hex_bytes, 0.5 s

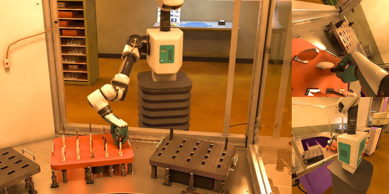R -123 754 1431, -3 96 -29, 99 0 -11, 2, tips 15 37 124, 24 54 126, 6 55 125, -9 40 60, -21 40 54. Base. Camera 879, 0 35 94, 100 0 0

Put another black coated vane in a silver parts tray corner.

6C183D43480C80082AFFF8008008008008008008008008007F480D7F47F97FF7E3800800800
